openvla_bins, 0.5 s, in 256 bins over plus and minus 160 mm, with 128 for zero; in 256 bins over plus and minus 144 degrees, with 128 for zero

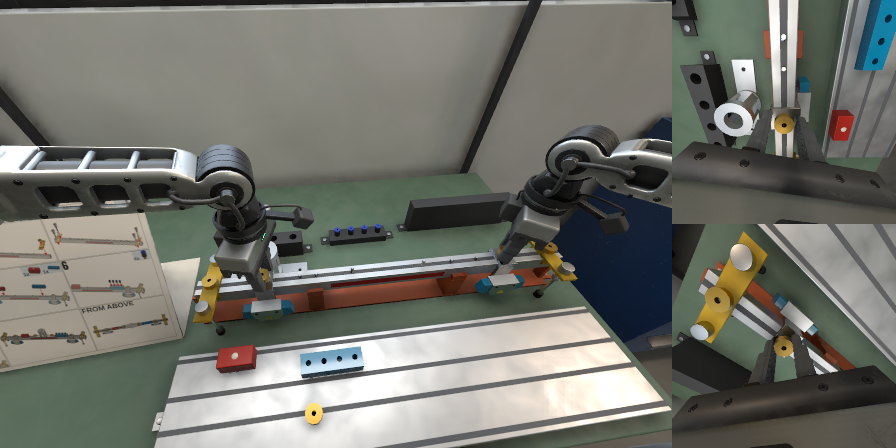R 326 51 495, 0 70 72, -50 62 -60, 23. L -130 90 458, 0 70 72, -12 71 -69, 33. Base. Head -7 46. Camera 502, 0 -70 -72

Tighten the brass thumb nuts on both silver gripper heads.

128 128 128 128 127 127 77 128 128 128 128 129 129 0 128 128 128 128 128
